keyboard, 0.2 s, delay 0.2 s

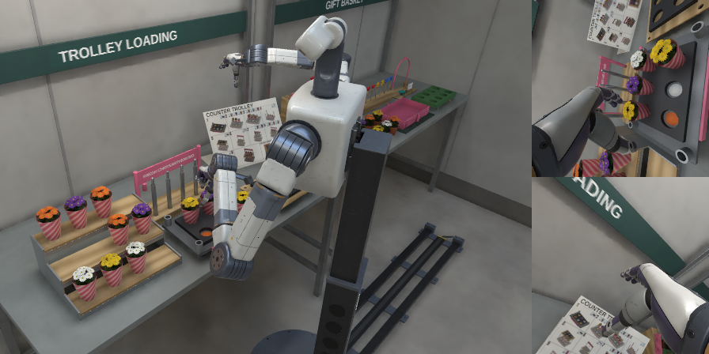R -120 647 1829, -26 91 33, -56 -43 71, 96, tips 15 -12 123, 21 106 124, 4 106 125, -13 107 122, -28 104 102. L -165 897 1296, -42 91 -3, 6 0 -100, 81, tips 15 1 124, 24 -95 126, 6 -95 126, -10 -40 66, -21 -39 59. Base. Camera 1132, 3 53 85, 100 -6 0

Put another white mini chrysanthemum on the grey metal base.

L> a36 s33 q1
